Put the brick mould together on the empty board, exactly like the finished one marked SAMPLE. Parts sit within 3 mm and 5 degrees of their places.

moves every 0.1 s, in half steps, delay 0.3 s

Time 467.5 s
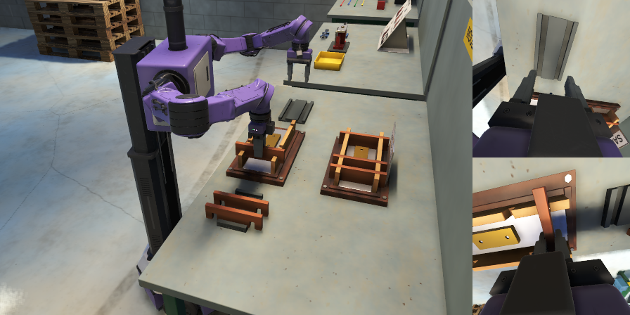C533 R515675520500600500466500406018e470601452 L560653629500600500594500466060e511631689

R500512500
hold
hold
hold
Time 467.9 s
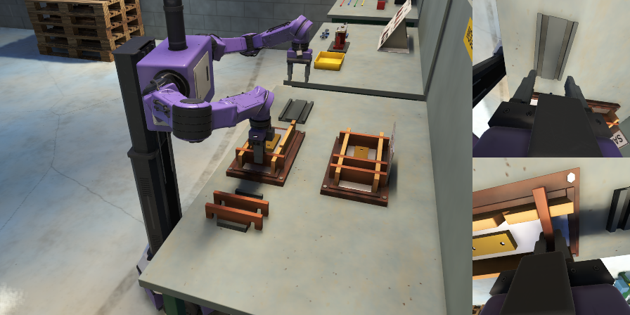C533 R515680520500600500466500406018e471604451 L560653629500600500594500466060e511631689

R500502500500500500510
hold
hold
hold
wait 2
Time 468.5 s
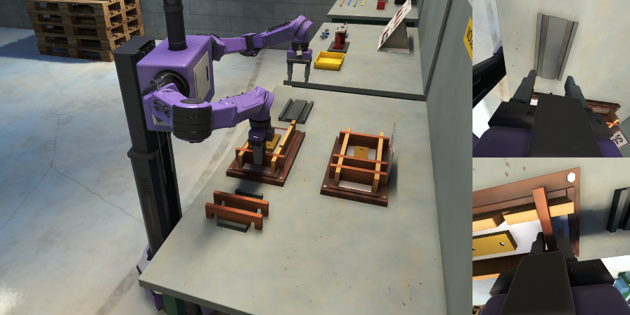C533 R515680520500600500466500406028e471604451 L560653629500600500594500466060e511631689

R500458500
R499420496
R494400474
R488410446e429494475
R482442410e405528463
R477470381e382556458
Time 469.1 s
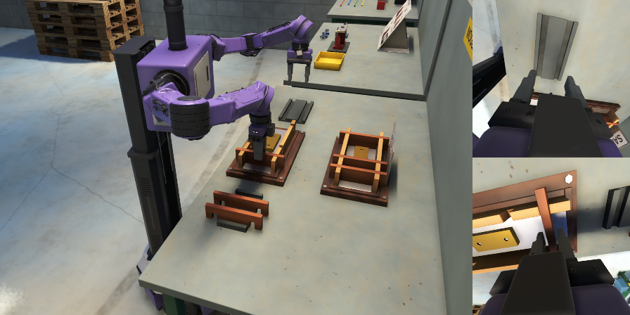C533 R515671519500600500466500406028e468600451 L560653629500600500594500466060e511631689

R472492364
R463502361498500501508
R457504363
R450504366498500501500
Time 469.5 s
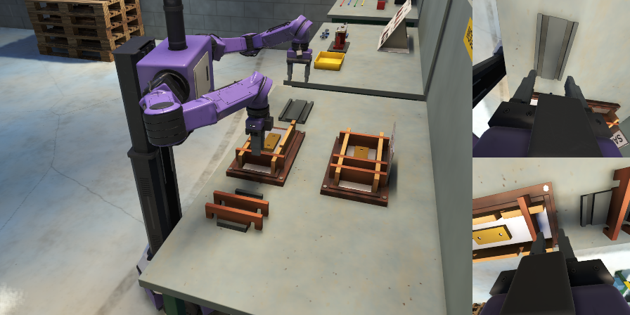C533 R512663503500600500466500406028e451607445 L560653629500600500594500466060e511631689

R447506369
R447510379
R457522404
R468528434
